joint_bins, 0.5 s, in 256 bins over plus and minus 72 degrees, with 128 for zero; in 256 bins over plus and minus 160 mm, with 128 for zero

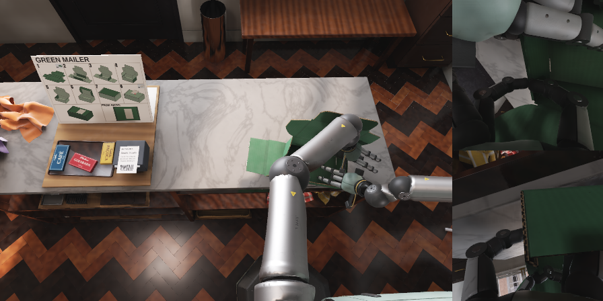R joints 74 41 -119 110 -23 -50 53, 533 -149 879, 58 11 -81, 11 97 20, 4, tips 0 -12 129, 23 78 145, 0 10 130, -23 78 145. L joints 76 -6 -96 51 -58 6 29, 578 -170 941, -1 -40 -92, 46 81 -36, 0, tips 0 10 127, 23 -102 129, 0 -5 131, -23 -102 130. Torso joints 865. Base. Camera 200 338 1940, 40 -2 -92, -4 -100 1

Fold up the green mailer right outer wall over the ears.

128 128 128 128 128 128 128 0 128 129 127 128 127 128 128 128 128 128 128 128 126 126 126 123 130 129 126 0 128 127 128 128 128 128 128 127 128 128 128 128 128 128 128 128
